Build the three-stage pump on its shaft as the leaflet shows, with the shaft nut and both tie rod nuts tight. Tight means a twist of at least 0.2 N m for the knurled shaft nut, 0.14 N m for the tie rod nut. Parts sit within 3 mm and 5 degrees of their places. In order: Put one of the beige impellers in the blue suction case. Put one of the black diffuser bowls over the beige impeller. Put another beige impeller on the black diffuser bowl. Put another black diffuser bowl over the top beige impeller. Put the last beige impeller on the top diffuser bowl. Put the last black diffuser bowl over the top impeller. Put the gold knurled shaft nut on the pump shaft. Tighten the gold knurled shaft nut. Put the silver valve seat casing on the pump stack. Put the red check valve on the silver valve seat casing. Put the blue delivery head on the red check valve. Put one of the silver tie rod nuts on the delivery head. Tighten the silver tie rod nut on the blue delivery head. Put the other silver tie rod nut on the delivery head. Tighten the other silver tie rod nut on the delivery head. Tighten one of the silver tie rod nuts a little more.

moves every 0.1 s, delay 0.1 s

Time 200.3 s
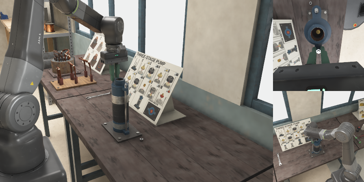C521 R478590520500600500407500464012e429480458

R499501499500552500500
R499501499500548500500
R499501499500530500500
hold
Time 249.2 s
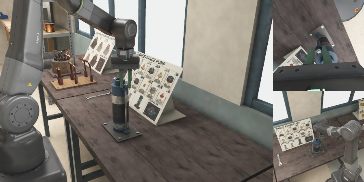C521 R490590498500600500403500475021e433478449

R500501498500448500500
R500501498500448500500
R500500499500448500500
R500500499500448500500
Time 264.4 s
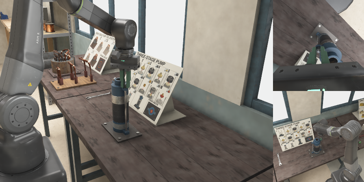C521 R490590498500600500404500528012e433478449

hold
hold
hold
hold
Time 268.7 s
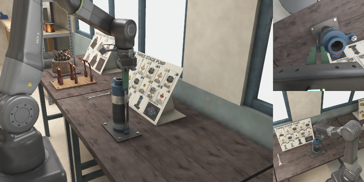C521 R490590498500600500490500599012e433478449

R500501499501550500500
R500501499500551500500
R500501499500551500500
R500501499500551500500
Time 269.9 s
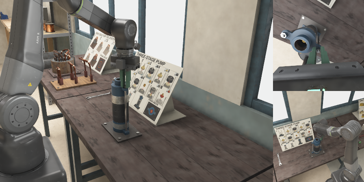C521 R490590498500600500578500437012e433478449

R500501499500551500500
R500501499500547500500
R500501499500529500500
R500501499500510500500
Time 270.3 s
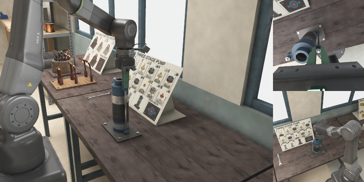C521 R490590498500600500526500403012e433478449

hold
hold
R500501499500512500500
R500501499500525500500
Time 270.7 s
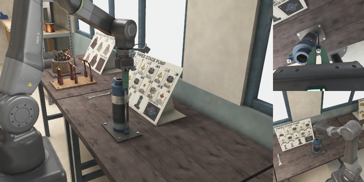C521 R490590498500600500517500401012e433478449

R500501499500528499500
R500501499500526499500
R500501499501517500500
hold
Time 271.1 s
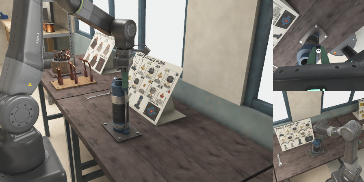C521 R490590498500600500481500402012e433478449

hold
R500501499500512500500
R500501499500524500500
R500501499500528500500
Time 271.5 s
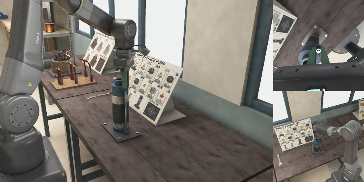C521 R490590498500600500463500407012e433478449

R500501499500527500500
R500501499500517500500
hold
hold
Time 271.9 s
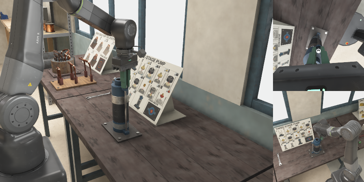C521 R490590498500600500441500419012e433478449

R500501499501512500500
R500501499501524500500
R500501499500528500500
R500501499500527500500
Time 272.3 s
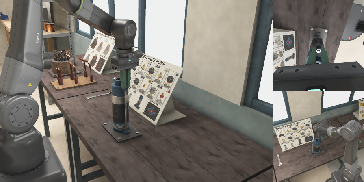C521 R490590498500600500421500439012e433478449

R500501499500517500500
hold
hold
R500501499500512500500
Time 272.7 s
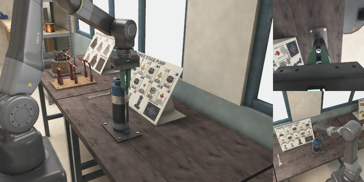C521 R490590498500600500412500452012e433478449

R500501499500524500500
R500501499500529500500
R500501499500527500500
R500501499501516500500
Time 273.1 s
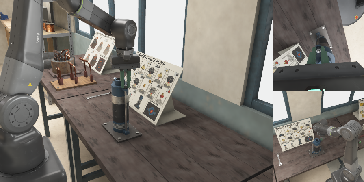C521 R490590498500600500401500488012e433478449

R500501499501506500500
hold
hold
R500501499500511500500
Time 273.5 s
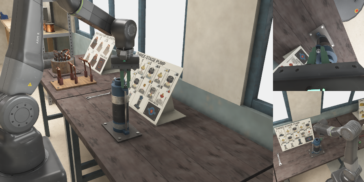C521 R490590498500600500400500493012e433478449

R500501499500522500500
R500501499500525500500
R500501499500523500500
R500501499500515500500
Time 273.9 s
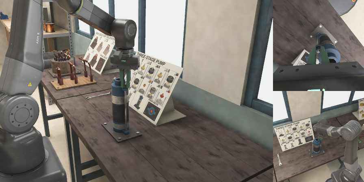C521 R490590498500600500404500526012e433478449

hold
hold
R500501499500501500515
R500501499500500500509
hold
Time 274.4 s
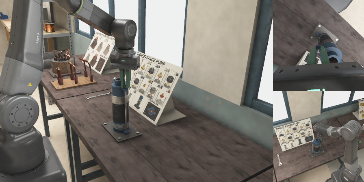C521 R490590498500600500405500531012e433478449

hold
hold
hold
hold
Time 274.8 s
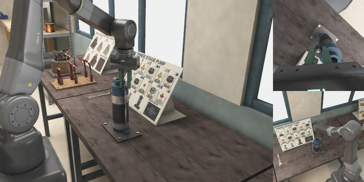C521 R490590498500600500405500531021e433478449

hold
R500501498500481500500
R500501498500462500500
R500501498500455500500
R500500498500455500500
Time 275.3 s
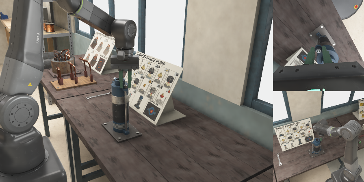C521 R490591498500600499401500485021e433478449

R500500499500455500500
R500501499500455501500
R500501499500455501500
R500500498501455500500
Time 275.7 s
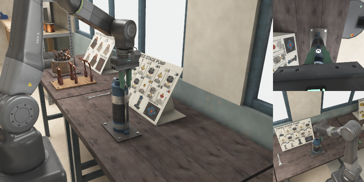C521 R490591498500600499434500425021e433478449

R500500498501455500500
R500500498500455500500
R501501499500455500500
R500501499500458500500
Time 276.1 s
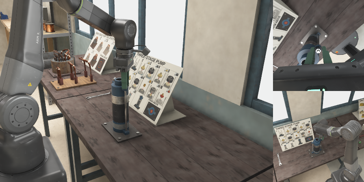C521 R490590498500600500497500400021e433478449

R500501498500474500500
R500500498500491500500
hold
R500501499500500500479
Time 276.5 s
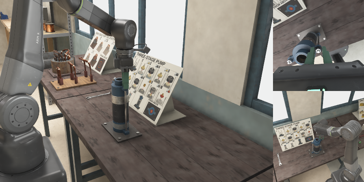C521 R490590498500600500521500402021e433478449

R500501499
hold
hold
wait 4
R500500498500520500500
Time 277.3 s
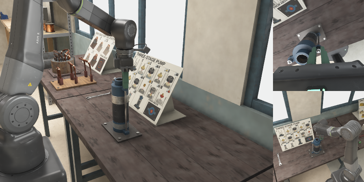C521 R490590498500600500521500402012e433478449

R500501498500536500500
R500501499500526500500
hold
R500501499500502500500
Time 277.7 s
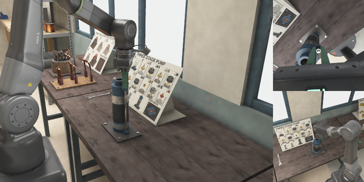C521 R490590498500600500487500401012e433478449

hold
R500501498500503500500
R500501498500515500500
R500501498500528500500
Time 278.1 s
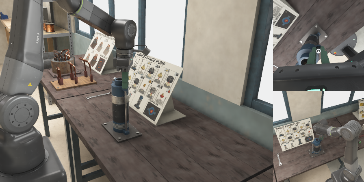C521 R490590498500600500482500402012e433478449

R500500498500534500500
R500500498500533500500
R500501498500520500500
R500501498500507500500
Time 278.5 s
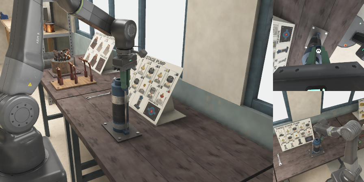C521 R490590498500600500440500420014e433478449

hold
hold
R500501498500500500515
R500501498500500500507
hold
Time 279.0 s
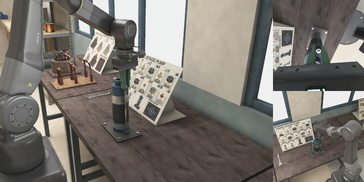C521 R490590498500600500438500421014e433478449

hold
hold
R500500499
hold
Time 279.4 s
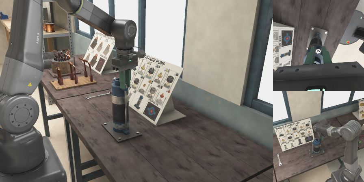C521 R490590498500600500438500422021e433478449

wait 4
R500498499500497500500
R500494499500494500500
R501490499500490500500
R501488498500487500500
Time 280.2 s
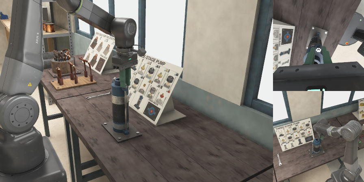C521 R490588498500600500446500416021e432477448

R500485498500485500500
R500484499500484500500
R499486501500484500500
R498489502500483500500
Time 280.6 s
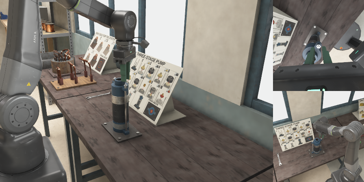C521 R490581499500600500467500406021e430476445

R497493505500483500500
R495498507500483501500
R494500508500483501500
R495500508501483500500
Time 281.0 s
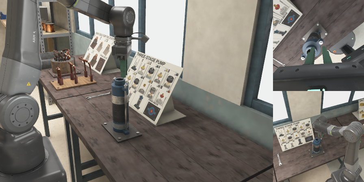C521 R488579502500600499493499400021e429476446

R495500508501484500500
R494501508500484500500
R494501508500483500500
R494500508500483500500
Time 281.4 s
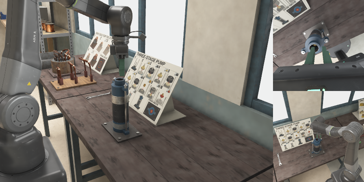C521 R486579506500600500519500402021e428477447

R494500508500483500500
R494501509500483500500
R495501509500484500500
R495501508500484500500
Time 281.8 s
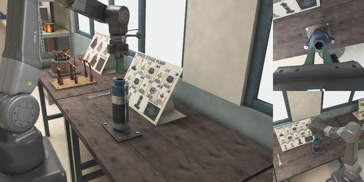C521 R483579511500600500544499410021e428477449

R494501508501483500500
R494501508501483500500
R494500508500483500500
R495500509500483500500
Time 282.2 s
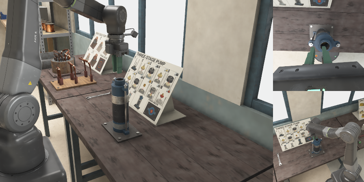C521 R480579515500600500566500425021e427477451

R495501508500483500500
R494502507500484501500
R495504506500484501500
R497507505500483500500
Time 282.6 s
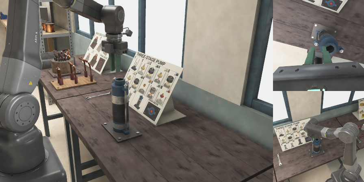C521 R478580519500600500583500444021e427478453

R498509502500485500500
R499510500501489500500
R500509499501492500500
R500508498500493500500
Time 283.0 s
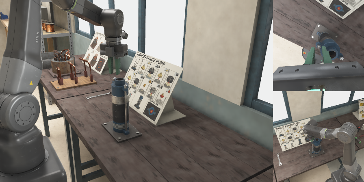C521 R477584520500600500592500461021e428479455

R500508498500494500500
R500510498500495500500
R500510499500496500500
R500510499500496500500
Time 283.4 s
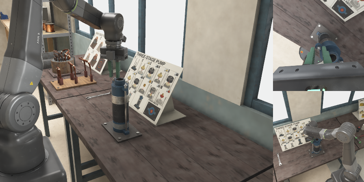C521 R477588520500600500595500468021e429480457

R500509499
R500507499
hold
R499502498
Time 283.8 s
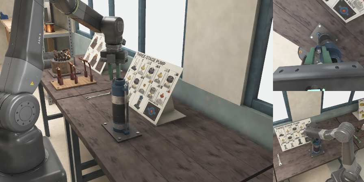C521 R477590520500600500595500470021e430480458

hold
hold
R501500499
R501500499500500500479
hold
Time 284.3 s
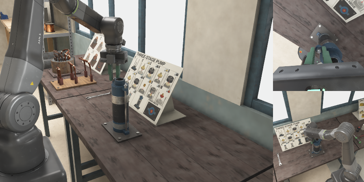C521 R477590520500600500595500470021e430480458

hold
hold
hold
hold
R500500498501513500500
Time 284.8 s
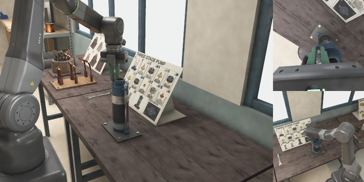C521 R478591520500600500595500470012e430480458

R500500498501526500500
R500501498500530500500
R500501498500530500500
R500501498500531500500
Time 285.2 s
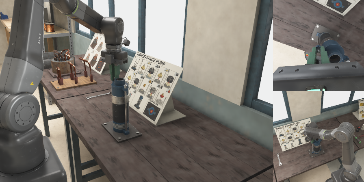C521 R478591520500600500579500438012e430480458

R500501498500529500500
R500501498500518500500
hold
hold
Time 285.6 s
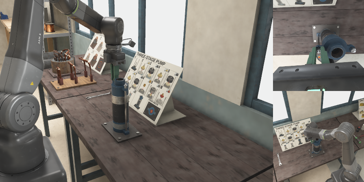C521 R478591520500600500555500416012e430480458

R499500499500507500500
R499500499500514500500
R500500499500516500500
R500500499500515500500
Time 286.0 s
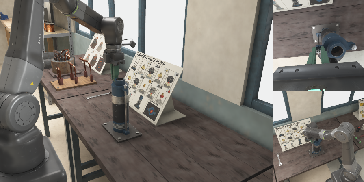C521 R478591520500600500543500410012e430480458

R500500499500510500500
hold
hold
R499500499500508500500
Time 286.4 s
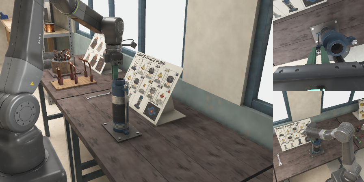C521 R478591520500600500533500406012e430480458

R499500499500515500500
R499500499500518500500
R499500499501517500500
R499500499501510500500
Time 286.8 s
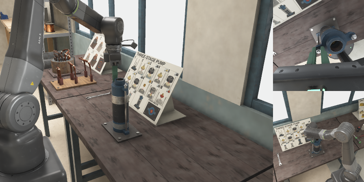C521 R478591520500600500513499401012e430480458

hold
hold
R499501499500507501500
R499501499500513500500
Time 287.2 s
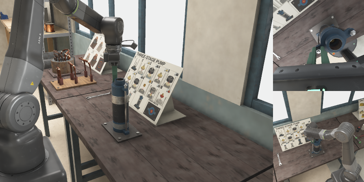C521 R478591520500600500506500400012e430480458

R499500499500514500500
R499500499501513500500
R499500499501509500500
hold
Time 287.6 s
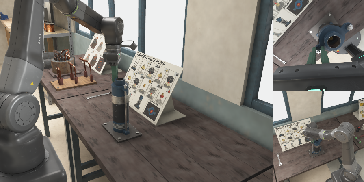C521 R478591520501600500487500401012e429480458

hold
R499500499500505501500
R499500499500510501500
R499500499501512500500
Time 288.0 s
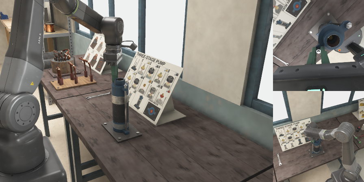C521 R478591520500600500482500402012e430480458

R499500499501512500500
hold
R499500500500503500500
hold
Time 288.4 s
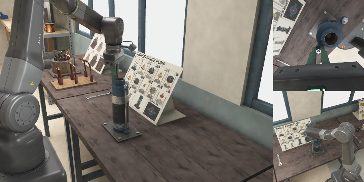C521 R478591520500600500470500405012e430480458

hold
R499500500501507501500
R499500500501512501500
R499500500500514500500
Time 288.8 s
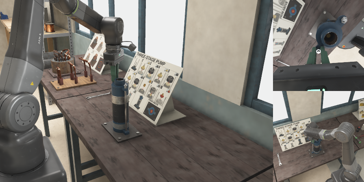C521 R478591520500600500463500407012e430480458

R500500500500515500500
R499500500501515500500
R499500500501513500500
R499500500501508500500
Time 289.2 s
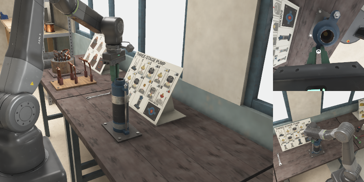C521 R478591520500600499445500416012e430480458

hold
hold
R500500500501507500500
R500500500501513501500
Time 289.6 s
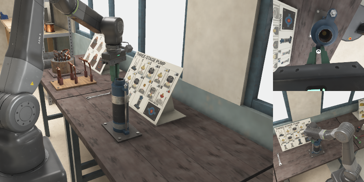C521 R478591520501600500441500419012e430480458

R500500500501515500500
R500500500500514500500
hold
R500500500501503500500
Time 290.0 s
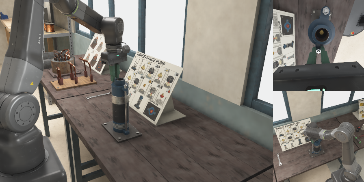C521 R478591520500600499427500432012e430480458

hold
hold
R500500500501508500500
R500500500501514500500
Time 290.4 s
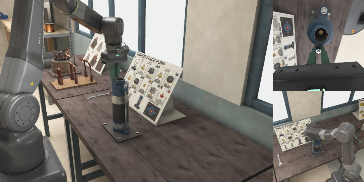C521 R478591520500600500425500434012e430480458

R500500500500516500500
R500500500500516500500
R500500500501516500500
R500500500501515500500
